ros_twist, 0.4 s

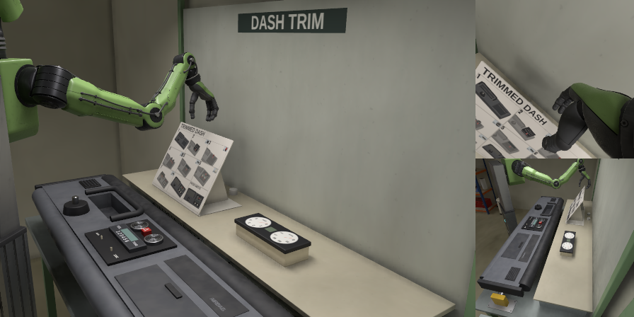R 592 -447 1190, -27 1 -96, 74 -63 -22, 57, tips 15 11 124, 21 83 125, 4 83 125, -13 84 121. Base. Camera -1059 -1000 1505, 94 23 -27, 24 -97 1

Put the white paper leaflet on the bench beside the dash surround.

twist: {linear: {x: 0.026, y: -0.006, z: -0.012}, angular: {x: 0.42, y: 0.34, z: 0.00}}
gripper: {position: 0.057}
thumb: {thumb_x: 0.000, thumb_y: 0.000, thumb_z: 0.000}
index: {index_x: 0.000, index_y: 0.000, index_z: 0.000}
middle: {middle_x: 0.000, middle_y: 0.000, middle_z: 0.000}
ring: {ring_x: 0.000, ring_y: 0.000, ring_z: 0.000}
cmd_vel: {linear: {x: 0.000, y: 0.000}, angular: {z: 0.000}}
